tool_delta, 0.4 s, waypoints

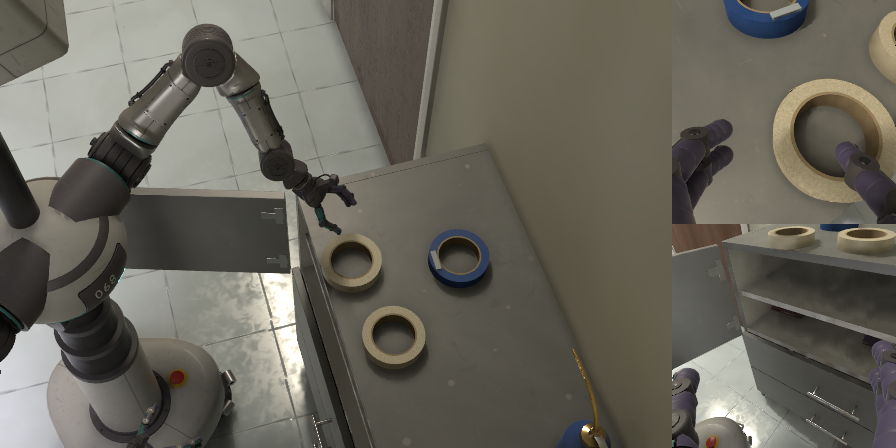R -259 1507 506, 59 32 74, 78 -2 -62, 83, tips 0 -50 96, 8 49 97, -8 49 97. L 21 1471 891, 69 68 -26, -35 0 -94, 52, tips 0 32 96, 8 -31 97, -8 -31 97. Camera 2358, 0 86 51, 100 0 0

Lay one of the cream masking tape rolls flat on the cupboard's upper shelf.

R500500500 L489501545500515500488t500494500i500507500m500507500
